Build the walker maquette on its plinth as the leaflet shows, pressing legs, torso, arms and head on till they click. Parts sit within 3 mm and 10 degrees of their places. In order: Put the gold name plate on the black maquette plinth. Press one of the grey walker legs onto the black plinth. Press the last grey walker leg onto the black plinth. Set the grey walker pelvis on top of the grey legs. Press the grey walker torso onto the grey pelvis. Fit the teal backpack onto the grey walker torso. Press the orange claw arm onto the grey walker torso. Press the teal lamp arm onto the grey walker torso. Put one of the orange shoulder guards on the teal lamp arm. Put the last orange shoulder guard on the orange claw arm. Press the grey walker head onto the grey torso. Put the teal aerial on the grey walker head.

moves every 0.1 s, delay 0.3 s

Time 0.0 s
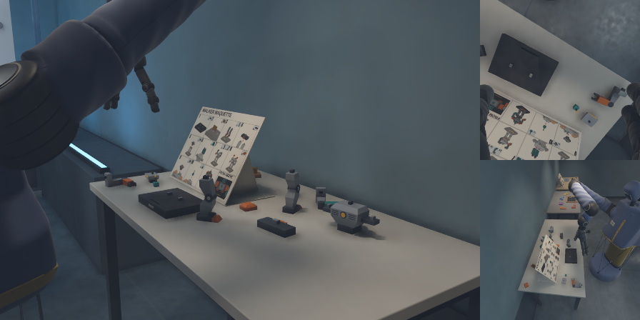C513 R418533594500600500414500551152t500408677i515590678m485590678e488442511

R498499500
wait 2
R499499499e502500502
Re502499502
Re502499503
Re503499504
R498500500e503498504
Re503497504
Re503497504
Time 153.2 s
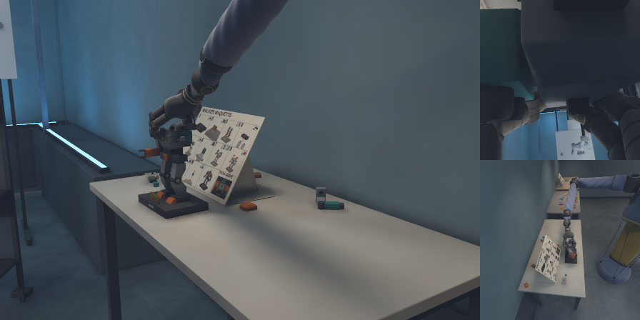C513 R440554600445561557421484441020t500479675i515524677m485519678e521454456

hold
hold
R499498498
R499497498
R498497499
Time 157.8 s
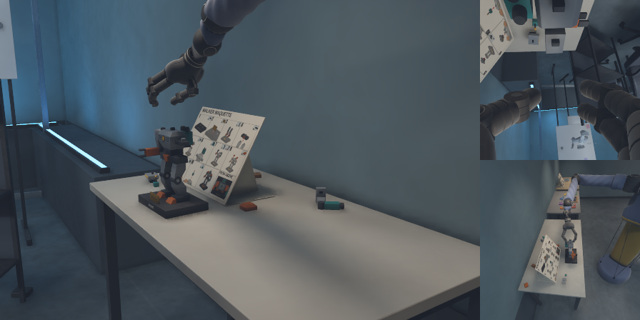C513 R443529596446562557420485441044t500466677i515533678m485533678e523447445

R499498496 B503502500
R501498495 B504502500
R501498495 B504502500
R501498495 B504502500
R500498494 B504503500
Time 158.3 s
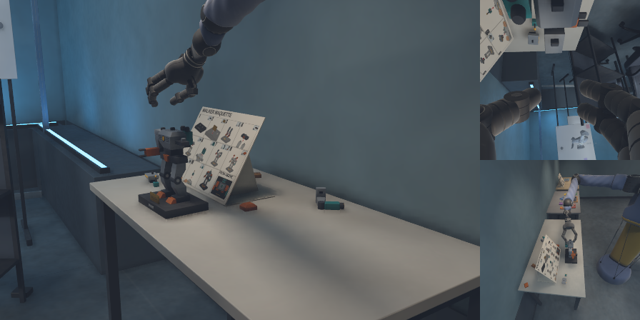C513 R442529596446561557420485441044t500466677i515533678m485533678e523447445

R501499493 B505503500
R501499492 B505503501
R501498493 B505504501
R501498493 B506504500
R501498492 B506504500
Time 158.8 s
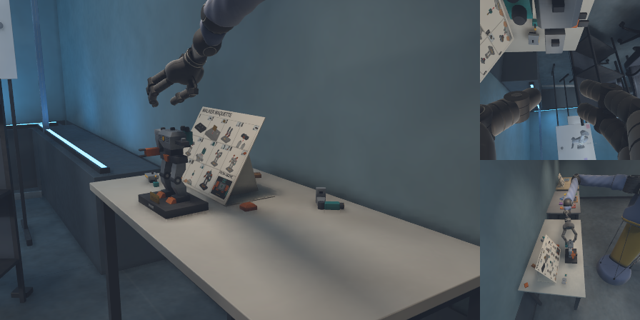C513 R443529596446562557420485441044t500466677i515533678m485533678e522447445

R502499491 B507504500
R503499491 B507504500
R503499491 B507504500
R503499490 B508505501
R502498490 B508505501
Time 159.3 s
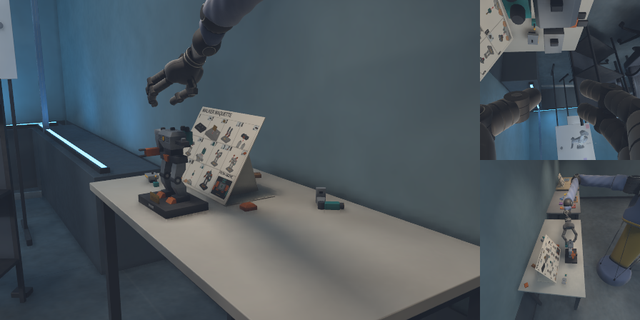C513 R443529596446561557420485441044t500466677i515533678m485533678e521447444

R502498491 B508505500
R503498489 B509505500
R503499488 B509506500
R503499489 B509506500
R503498489 B510506501
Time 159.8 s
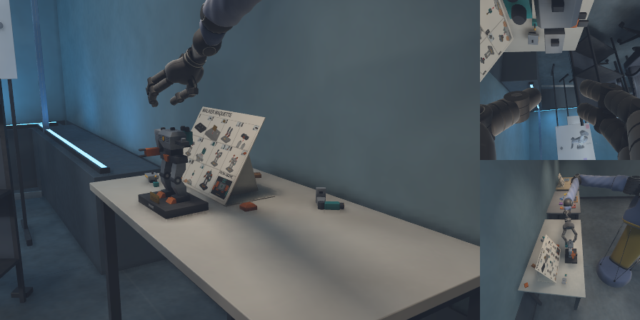C513 R443529596446562557420485441044t500466677i515533678m485533678e519448444

R504498488 B510506501
R504499488 B510506500
R504498487 B510507500
R504498486 B511507500
R503498487 B511507501
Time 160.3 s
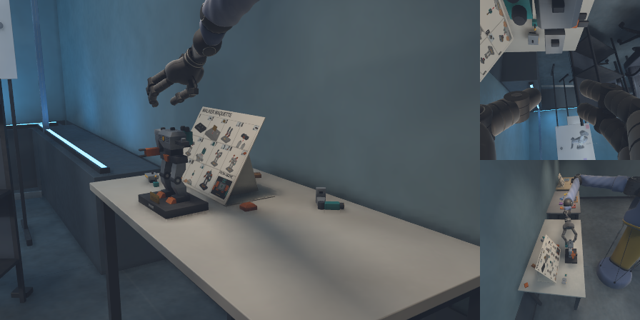C513 R443529596446562557421485441044t500466677i515533678m485533678e517448443

R504499487 B511507501
R505499486 B512507500
R505498485 B512507500
R505498486500501500500 B512507501
R504498485 B512508501
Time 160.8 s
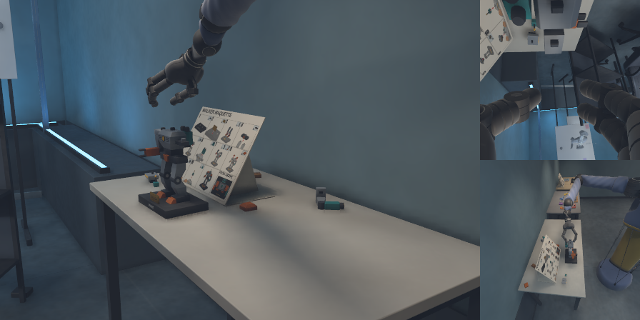C513 R443529595446562557421485441044t500466677i515533678m485533678e514448442

R504499485 B513508500
R505499485 B513508500
R505499485 B513508500
R505499484 B513508501
R505498483 B513508501
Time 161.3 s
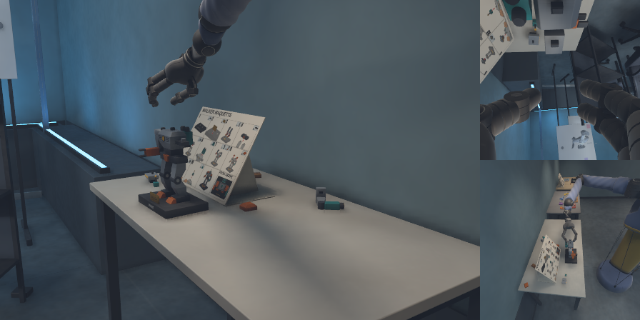C513 R443529595446561558420485442044t500466677i515533678m485533678e510448441

R505498484 B514508500
R506498484 B514509500
R506499484 B514509501
R505499483 B514509501
R505498483 B514509500
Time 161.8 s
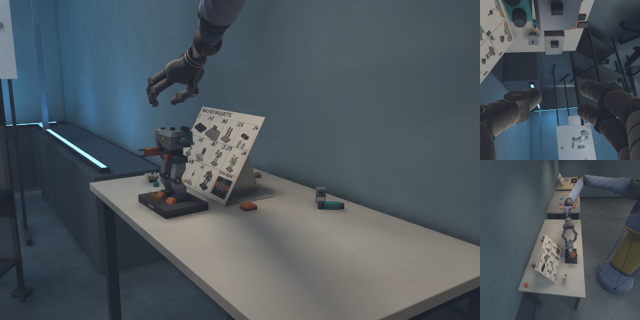C513 R443529595446561558420485442044t500466677i515533678m485533678e506447439

R506498483e495502482 B514509500
R506498482e495503481 B515509501
R506499483 B515509501
R506500483 B515509501
R506498483 B515509501
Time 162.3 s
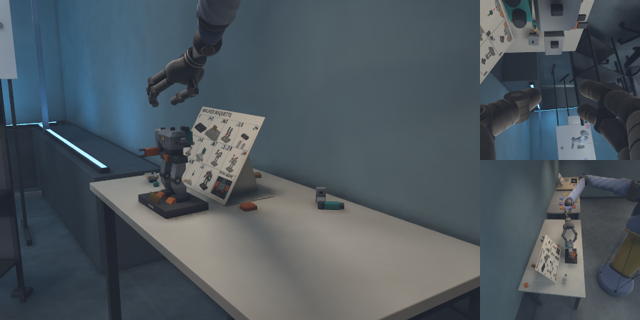C513 R443529595446561558420485441044t500466677i515533678m485533678e500447438

R506498482 B515509500
R506499481 B515509500
R506499481500501500500 B515510501
R506498482 B515510501
R506498483e493503482 B515509500
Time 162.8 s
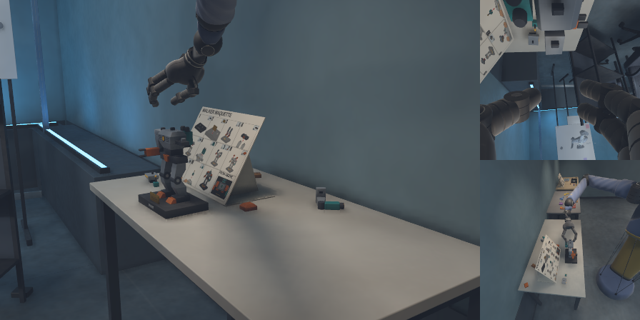C513 R443529595446561557421485441044t500466677i515533678m485533678e494447438

R506499483 B515509500
R507499482 B515510501
R506499481 B515510501
R505498481 B516509500
R505498482 B516509500
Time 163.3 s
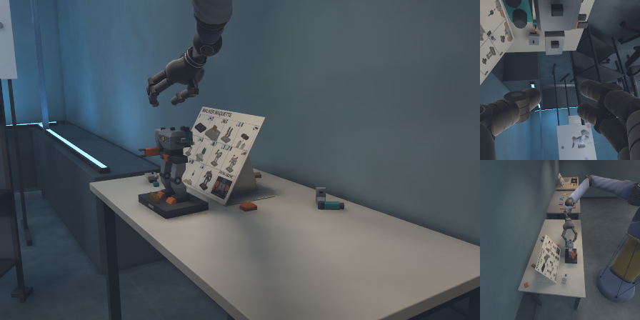C513 R443529595446561558420485442044t500466677i515533678m485533678e486447437

R507499482 B516510501
R506499483 B515510501
R506498482e492501484 B515509501
R506498482 B515509500
R507499482 B515510500
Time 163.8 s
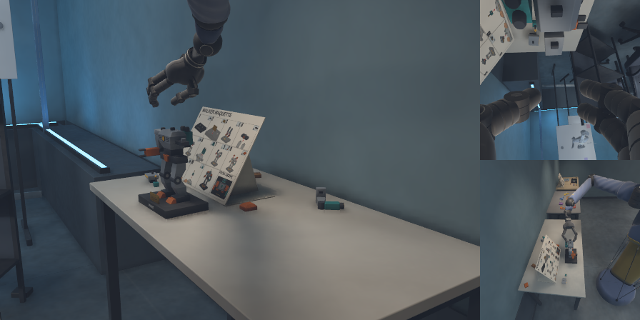C513 R443529595446561558420485442044t500466677i515533678m485533678e478446437

R506499482 B515510501
R505499483 B515509501
R506499483 B515509500
R506499483 B515509500
R506499483e492499488 B515509501
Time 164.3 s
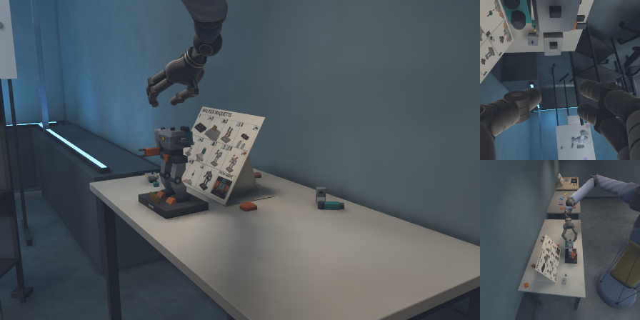C513 R443529594446561558420485441044t500466677i515533678m485533678e469445438

R506499482499501500500e491500487 B515510501
R506498483 B515510501
R506498483 B515509500
R506499484 B515509500
R506499484 B514509501
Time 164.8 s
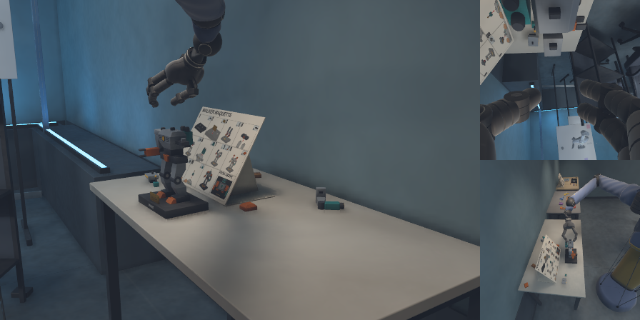C513 R443529594446562558420484442044t500466677i515533678m485533678e461444439

R506499484 B514509501
R505499484 B514508500
R505499484e493500491 B514508500
R505499485e494501491 B514509501
R505499486e495497493 B513509501
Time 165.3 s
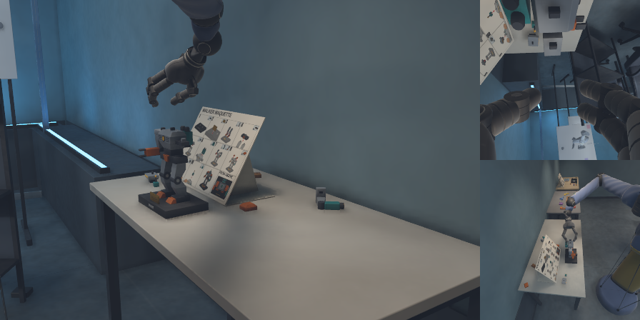C513 R443529594446562558420485442044t500466677i515533678m485533678e453441442

R505499485500500500500 B513508500
R505499485 B513508500
R506499486 B513508501
R505499486 B513508501
R505499487 B513508500
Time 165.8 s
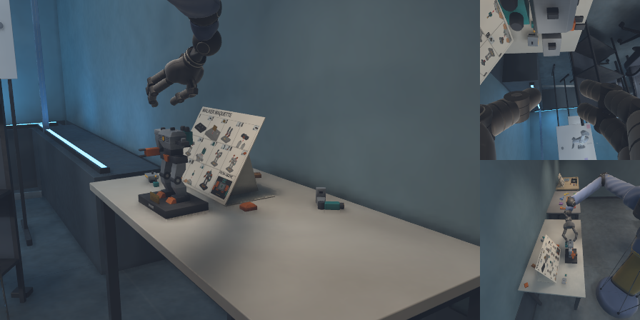C513 R443529593446562558420485442044t500466677i515533678m485533678e445439445

R505499487 B512507500
R504499487 B512507501
R504499487 B512507501
R505499488e496500495 B511507500
R505499488e497499496 B511507500
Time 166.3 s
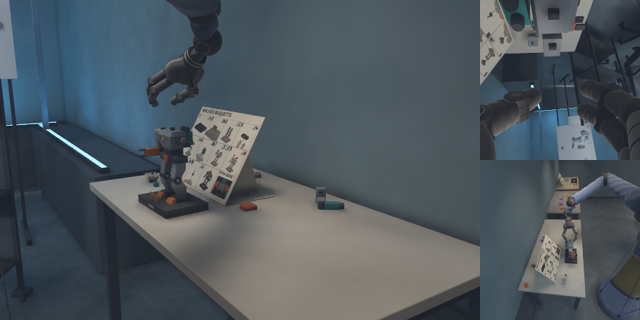C513 R443529593446562558420485442044t500466677i515533678m485533678e438436448

R504499488 B511507501
R503499489 B511507500
R503500489 B510507500
R504498489500501500500 B510506500
R504498490 B510506501
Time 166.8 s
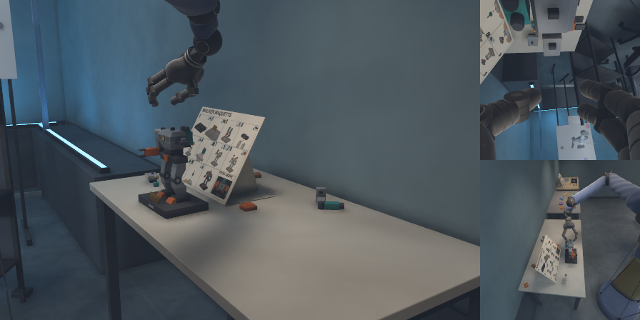C513 R443529593446561558420485442044t500466677i515533678m485533678e432434452

R504499490 B510506501
R503499491 B509505500
R503499491 B508505500
R503499491 B508505500
R503499491 B508505500
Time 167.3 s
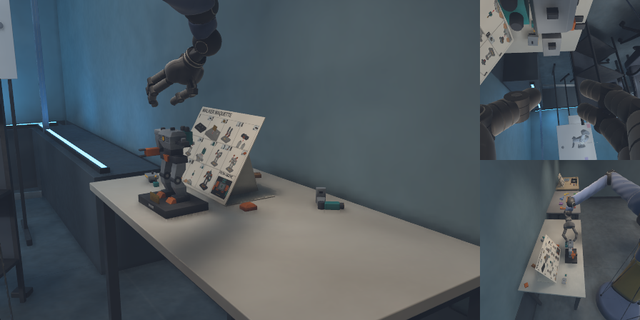C513 R443529593446561558420485442044t500466677i515533678m485533678e427431456

R502499492e500500500 B508505500
R502499493 B508505501
R502499494 B507505501
R503499494 B507504500
R502499493 B507504500
